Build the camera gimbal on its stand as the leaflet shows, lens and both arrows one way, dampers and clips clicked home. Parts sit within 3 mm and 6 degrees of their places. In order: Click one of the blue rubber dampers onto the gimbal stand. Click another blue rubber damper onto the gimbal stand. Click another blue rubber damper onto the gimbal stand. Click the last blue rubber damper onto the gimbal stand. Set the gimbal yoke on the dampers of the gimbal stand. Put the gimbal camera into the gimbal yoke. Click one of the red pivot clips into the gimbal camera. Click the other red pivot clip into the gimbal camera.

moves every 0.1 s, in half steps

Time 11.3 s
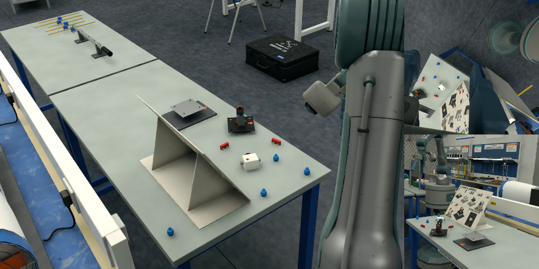C534 R568640448500600500440500420090e543541363

R500498497
R496498495500498500500
R490498493500496500496
R474498489500492500500
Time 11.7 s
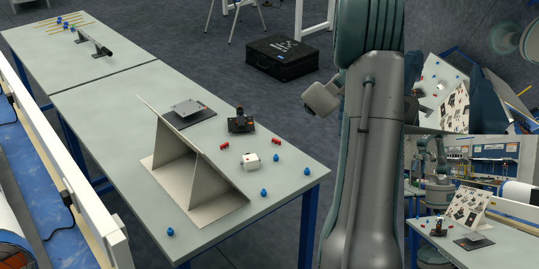C534 R567640447500600500442500418086e542541362

R459500485500486500494
R445502480500480500500
R430502477501474502495
R420504471501472502500
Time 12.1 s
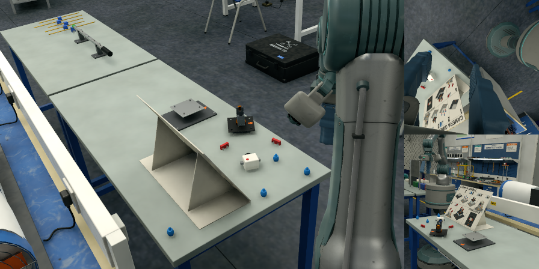C534 R553641443500600500456500410075e538539358

R416504469500470500495
R416504470500470500500
R418504471499470503495
R419504471499470503500
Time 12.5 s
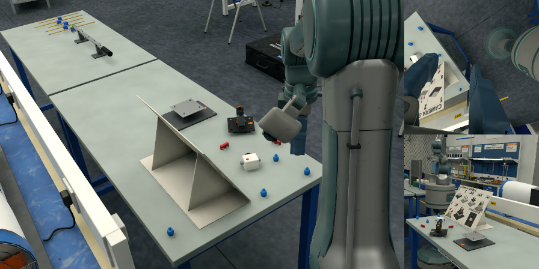C534 R535643437500600500478500402065e532536352

R418504471500472502494
R417504472500472502500
R417504473500470502495
R418506477500470502500
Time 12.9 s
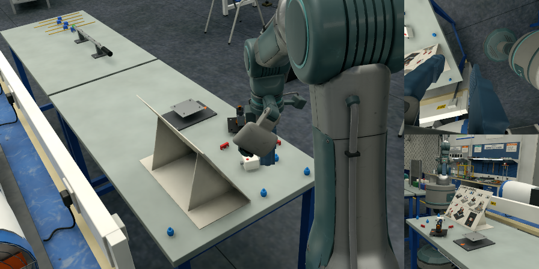C534 R517644432501600500500500400054e528535348

R417508478500470502495
R417510481500470502500
R417512485498470502496
R417514490498472502500
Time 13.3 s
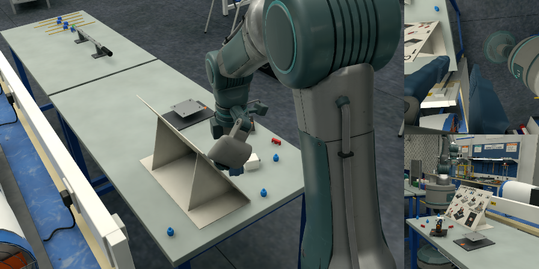C534 R499647428501600499523499403045e523536349

R415516495500472502500
R418518506501470502500
R423524518501470503500
R433526524499474502500
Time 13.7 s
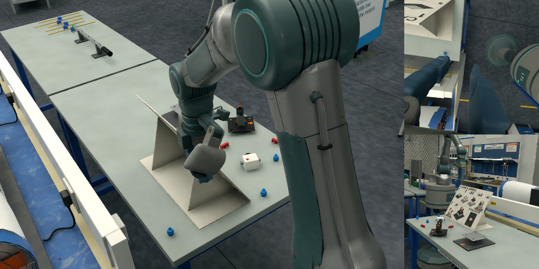C534 R481652431501600500544499410045e516538355

R446524522499480502500
R463516515501486503500
R479508509502490501500
R491502504502494501500
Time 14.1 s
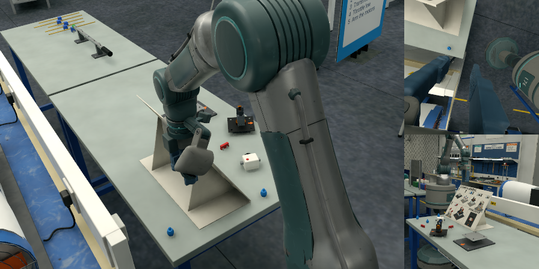C534 R474656435501600499553499415045e511542362

R496498500
hold
R501498498
hold
hold
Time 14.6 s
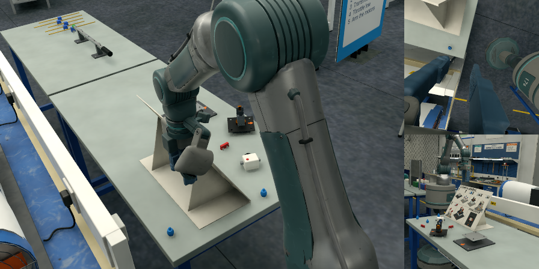C534 R474656435500600500553500415045e510542362

R500496496
R501494494
hold
hold
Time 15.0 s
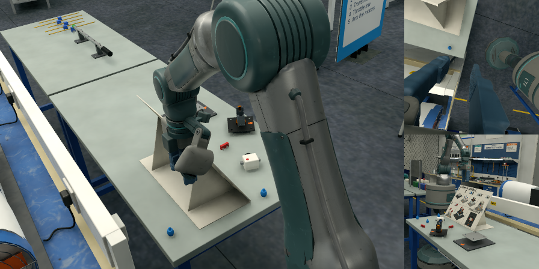C534 R474656435500600500553500415045e510542362

hold
E503501
E520509
E549522
E584537
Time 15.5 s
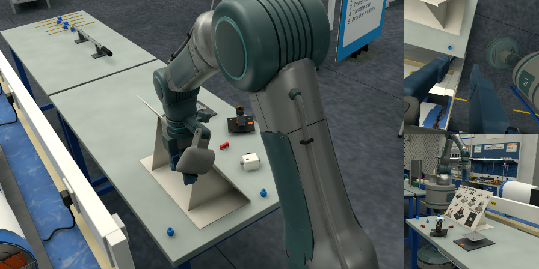C534 R474656435500600500553500415045e510542362

E613549
E629557
E630557
E615551
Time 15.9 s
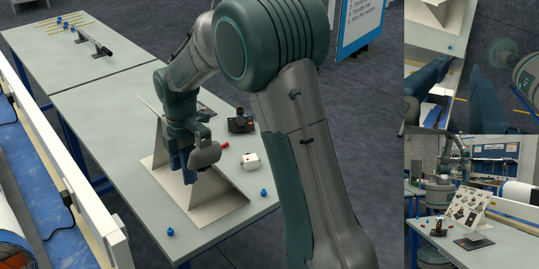C534 R474656435500600500553500415045e510542362

E586538
hold
hold
hold
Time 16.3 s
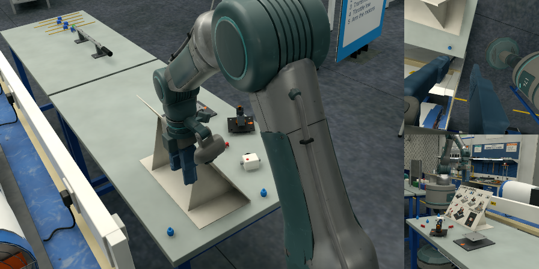C534 R474656435500600500553500415045e510542362

hold
hold
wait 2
R497502498
R493508500
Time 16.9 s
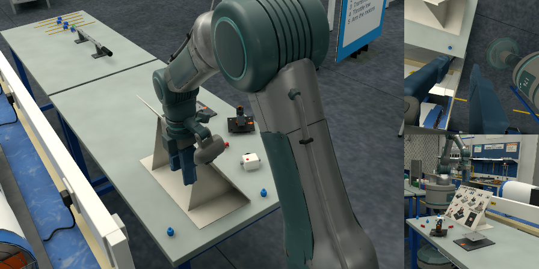C534 R473656435500600500553500415045e510542362

R488516504
R481524507
R474534512
R468540513
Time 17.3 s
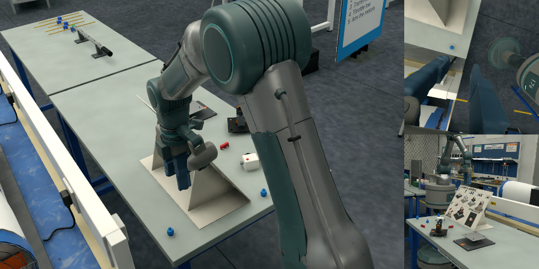C534 R468663438500600499553499415045e507545367

R464544516
R464544516
R467546515
R470548514
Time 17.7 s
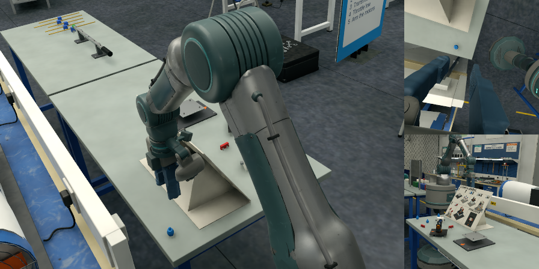C534 R461674441500600499553499415045e500552374

R473548516
R476548520
R480550521
R485552521
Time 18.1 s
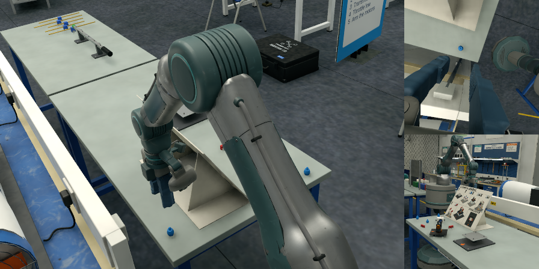C534 R456685446500600499553499415045e495559382

R489552521
R492550521
R491542518
R494532513
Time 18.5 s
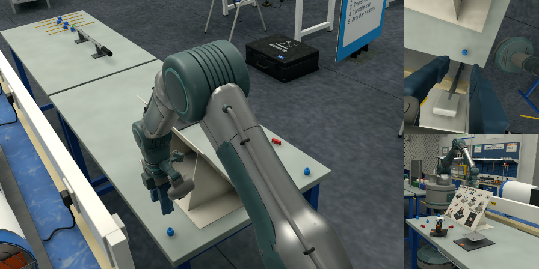C534 R454696451500600499553499415045e491568389

R497520508
R500512504
hold
hold
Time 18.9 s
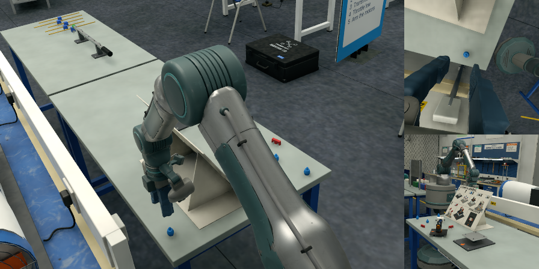C534 R453699452500600500553500415045e490571391

R499496497
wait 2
R501500498
R501504498500500500497
R501512498
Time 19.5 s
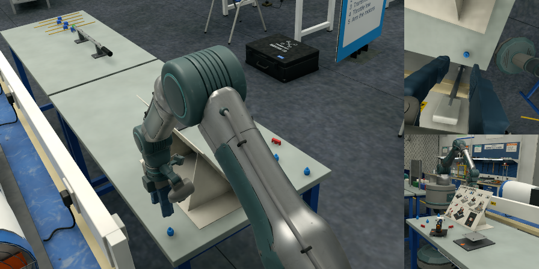C534 R453699452500600499553500415044e490571391

R502516501500500500496
R502522501
R502528501502500501497
R503532499
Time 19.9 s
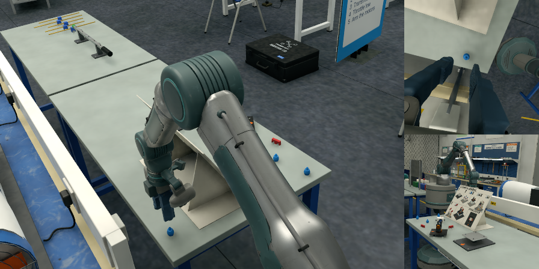C534 R453705453500600500553500415037e489574394

R503532499
R502534501
R501534503500502500495
R502534501
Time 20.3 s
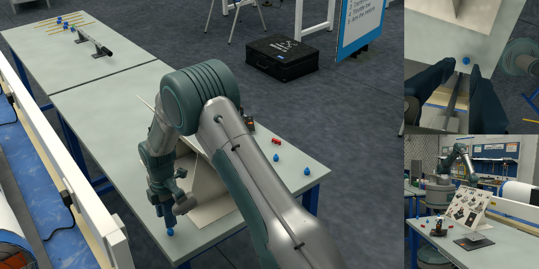C534 R454713454500600500552500415032e487579397

R500532500
R500532500
R497532501
R498528499
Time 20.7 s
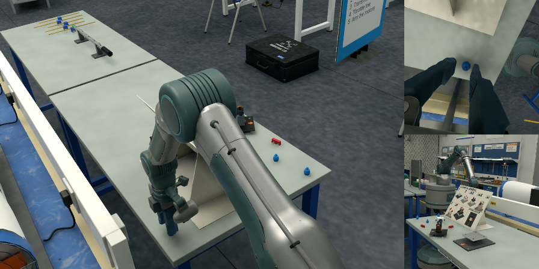C534 R454721455500600499552500415032e486585400

R501520498
R501512498
R501506498
hold
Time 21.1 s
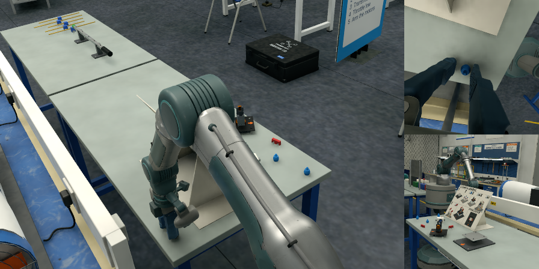C534 R454725455500600499552500415032e485588401

hold
hold
R499498497500500500494
R498498499
hold
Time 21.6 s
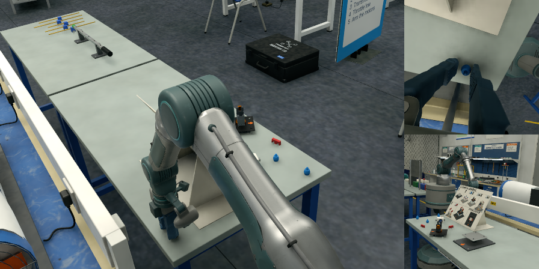C534 R453725455500600499552500415026e485588401

hold
R502498497503500499496
R501498498
R499498497500500500500
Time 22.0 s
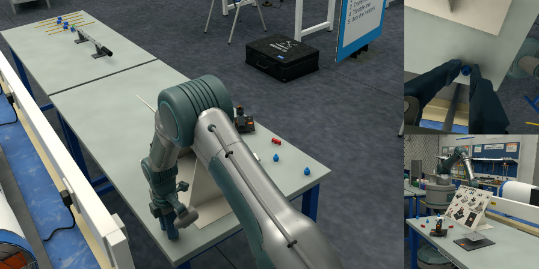C534 R453725455500600500552500415022e485588401

hold
hold
R501496498500500500496
hold
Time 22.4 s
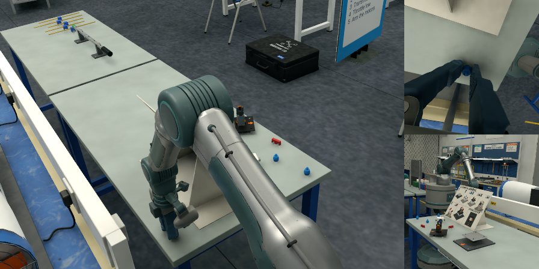C534 R453725455500600500552500415019e485588401

hold
R499498497500500500490
hold
hold
hold
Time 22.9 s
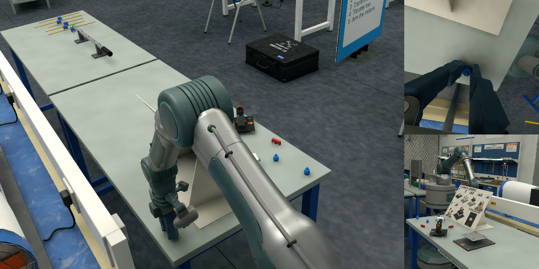C534 R453725455500600500552500415018e485588401

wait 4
R502490497
R502480497
R501464498
R499448497
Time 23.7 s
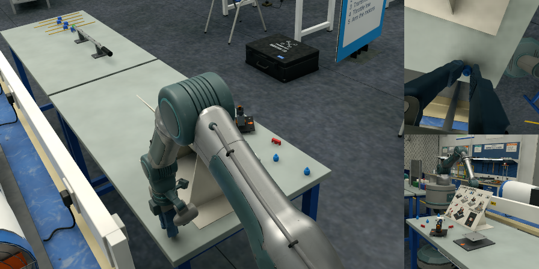C534 R453721455500600500552500415018e486585400

R500432496
R500420496
R505414491
R510416483
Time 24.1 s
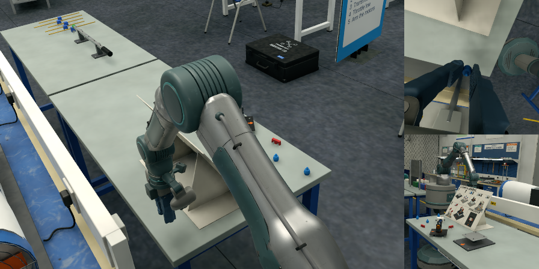C534 R454705454500600500552500415018e489575394

R518422471
R525428459
R532434452
R535440446
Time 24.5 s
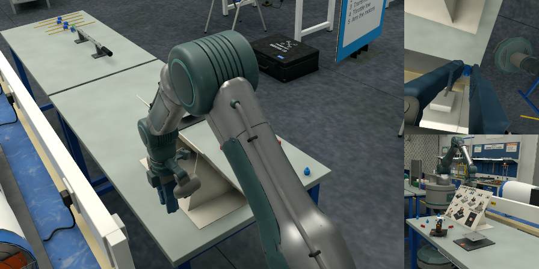C534 R459690447500600500552500415018e495561385

R535448442
R537452438498498499500
R540452438498494499500
R540448440500490500500
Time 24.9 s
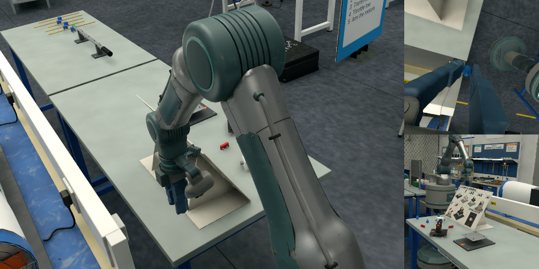C534 R467679434500600500554500416018e502550373

R538444444500482500500
R537440448498476499500
R536434454498472499500
R534430461498472499500
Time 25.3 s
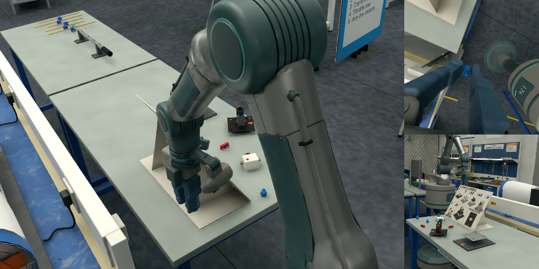C534 R475666423499600501567501426018e511541359

R531426466499472499500
R527426473499474499500
R522434480499478499500
R519448485499482498500
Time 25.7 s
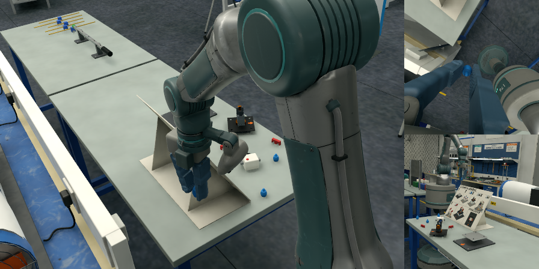C534 R481651418500600500580500440018e518535346

R513464490500488500500
R507476493500492500500
R504488495
hold
